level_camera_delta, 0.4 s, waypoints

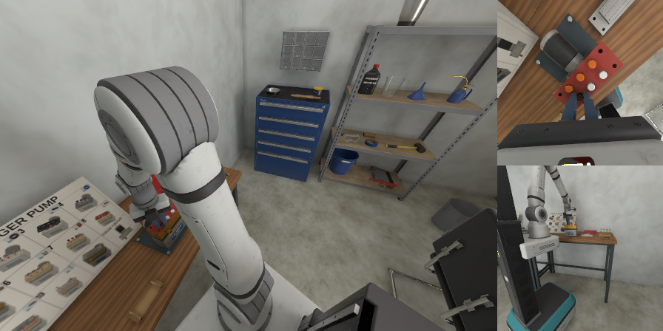R -322 555 331, 0 100 0, 88 0 47, 12. Base. Head -51 40. Camera 1496, 0 64 76, 100 0 0

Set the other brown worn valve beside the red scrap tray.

R501476501500500500488 B500500500
